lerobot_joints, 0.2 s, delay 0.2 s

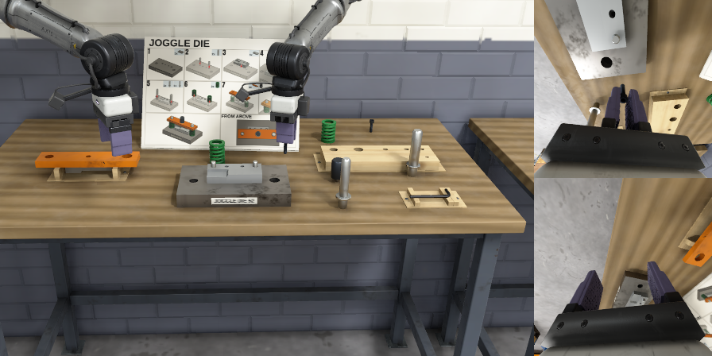R joints -44 34 -29 127 0 -73 123, 55 -224 174, -1 -1 -100, -98 -18 1, 70. L joints -41 25 -39 116 -11 -70 104, 20 153 129, 0 1 -100, -83 56 1, 12. Torso joints 712. Base. Camera 1181 -300 636, -85 30 -44, 32 95 2
{"right_j1.pos": -44.5, "right_j2.pos": 33.8, "right_j3.pos": -29.0, "right_j4.pos": 126.6, "right_j5.pos": 0.4, "right_j6.pos": -73.5, "right_j7.pos": 123.1, "right_grip.pos": 74, "left_j1.pos": -41.2, "left_j2.pos": 25.2, "left_j3.pos": -39.4, "left_j4.pos": 115.9, "left_j5.pos": -10.6, "left_j6.pos": -70.4, "left_j7.pos": 104.4, "left_grip.pos": 13, "t1.pos": 711.8, "forward.pos": 0.0, "left.pos": 0.0, "turn_left.pos": 0.0}

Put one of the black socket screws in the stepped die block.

{"right_j1.pos": -44.4, "right_j2.pos": 33.8, "right_j3.pos": -29.0, "right_j4.pos": 126.7, "right_j5.pos": 0.5, "right_j6.pos": -73.5, "right_j7.pos": 123.1, "right_grip.pos": 74, "left_j1.pos": -46.3, "left_j2.pos": 8.3, "left_j3.pos": -38.8, "left_j4.pos": 110.4, "left_j5.pos": -23.6, "left_j6.pos": -70.0, "left_j7.pos": 122.2, "left_grip.pos": 0, "t1.pos": 711.5, "forward.pos": -0.1, "left.pos": -0.1, "turn_left.pos": 0.0}
